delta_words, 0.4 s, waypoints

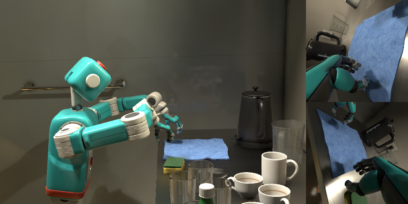R 25 485 1575, 4 100 2, 90 -4 43, 28, tips 10 12 82, 14 49 83, 3 50 83, -8 50 80, -18 51 72. L 72 504 1765, 10 99 13, -90 3 44, 27, tips 10 -12 82, 14 -49 83, 3 -49 83, -9 -50 80, -18 -51 72. Camera 564, -1 21 98, 100 3 0

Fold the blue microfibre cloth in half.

R right 8 down 23 away 25 ccw 6 tipright 1 close 1t500500500i500500500r500500500l500500500 L left 30 down 5 away 54 tipnear 9 ccw 20 tipleft 1 open 1t500500500i500500500m500500501l500500500
